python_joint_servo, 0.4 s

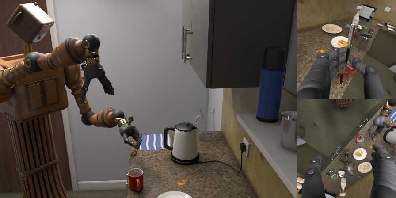R joints 110 -20 4 7 -113 -68, 682 2 555, 0 0 -100, 0 100 0, 126, tips 0 -75 145, 23 74 147, 0 74 147, -23 74 147. L joints 9 8 105 -156 48 -98, 689 224 214, 89 -23 -39, -20 -97 12, 4, tips 0 13 145, 23 -8 147, 0 -9 147, -23 -8 147. Torso joints 877. Camera 1718 -711 986, -66 67 -35, 72 70 -3
right.servo_j([1.925, -0.348, 0.068, 0.128, -1.970, -1.193])
right.gripper.move(0.126)
right.move_thumb(0.000, -0.075, 0.145)
right.move_index(0.023, 0.074, 0.147)
right.move_middle(0.000, 0.074, 0.147)
right.move_ring(-0.023, 0.074, 0.147)
left.servo_j([0.156, 0.139, 1.840, -2.727, 0.842, -1.705])
left.gripper.move(0.004)
left.move_thumb(0.000, 0.013, 0.145)
left.move_index(0.023, -0.008, 0.147)
left.move_middle(0.000, -0.009, 0.147)
left.move_ring(-0.023, -0.008, 0.147)
torso.move(0.877)

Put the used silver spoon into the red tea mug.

right.servo_j([1.917, -0.348, 0.082, 0.126, -1.978, -1.192])
left.servo_j([0.248, 0.028, 1.655, -2.596, 0.677, -2.017])
left.gripper.move(0.000)
left.move_thumb(0.000, 0.008, 0.143)
left.move_index(0.023, -0.006, 0.146)
left.move_middle(0.000, -0.007, 0.145)
left.move_ring(-0.023, -0.006, 0.147)
